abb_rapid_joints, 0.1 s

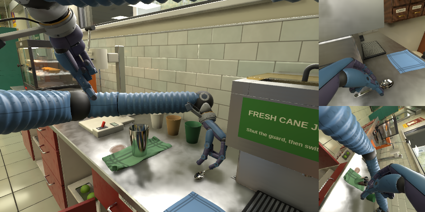R joints 110 5 -78 122 69 -83 43, 413 249 1210, 40 -15 -91, 34 94 0, 10, tips 17 24 144, 15 64 142, 6 34 81, -9 32 71. L joints 78 34 -78 77 121 -82 -32, 731 112 940, -52 -2 -85, -12 99 6, 14, tips 16 -19 145, 15 -62 142, 6 -36 80, -9 -31 71. Torso joints 380. Camera 224 -176 1301, 67 69 -27, 72 -70 1
T_ROB_R: MoveAbsJ [110.2,4.8,-78.5,122.2,69.5,-82.7,43.4], vmax, fine, tool0;
T_ROB_R: g_MoveTo 10.1;
T_ROB_R: Set_thumb [17.1,24.2,144.4];
T_ROB_R: Set_index [15.2,64.0,142.4];
T_ROB_R: Set_middle [6.0,34.5,81.5];
T_ROB_R: Set_ring [-9.0,31.7,70.6];
T_ROB_L: MoveAbsJ [77.7,33.8,-77.7,77.4,120.8,-82.3,-31.7], vmax, fine, tool0;
T_ROB_L: g_MoveTo 14.4;
T_ROB_L: Set_thumb [16.3,-19.3,144.5];
T_ROB_L: Set_index [15.3,-61.7,141.9];
T_ROB_L: Set_middle [6.2,-35.6,79.9];
T_ROB_L: Set_ring [-8.7,-31.4,70.8];
Set_torso [380.2];

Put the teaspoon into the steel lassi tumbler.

T_ROB_R: g_MoveTo 9.1;
T_ROB_R: Set_thumb [15.4,18.7,142.5];
T_ROB_R: Set_index [14.9,64.3,142.3];
T_ROB_R: Set_middle [6.2,34.3,81.5];
T_ROB_R: Set_ring [-9.0,31.9,70.2];
T_ROB_L: MoveAbsJ [77.1,33.0,-77.9,76.1,120.1,-82.6,-32.8], vmax, fine, tool0;
T_ROB_L: g_MoveTo 12.2;
T_ROB_L: Set_thumb [15.1,-21.3,144.5];
T_ROB_L: Set_index [14.4,-61.6,142.3];
T_ROB_L: Set_middle [6.1,-33.8,80.3];
T_ROB_L: Set_ring [-8.6,-31.1,70.4];
